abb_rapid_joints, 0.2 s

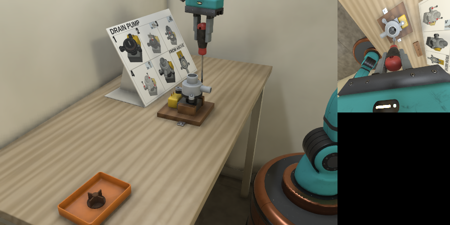R joints -4 -11 101 0 91 127, 536 36 258, -1 0 -100, 84 -54 0, 32. Camera 508 1040 526, 12 -87 -48, -99 -13 0
MoveAbsJ [-4.3,-11.2,100.7,0.0,90.8,127.2], vmax, fine, tool0;
g_MoveTo 31.7;

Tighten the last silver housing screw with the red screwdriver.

MoveAbsJ [-4.4,-11.8,101.1,0.0,90.5,91.3], vmax, fine, tool0;
g_MoveTo 21.8;
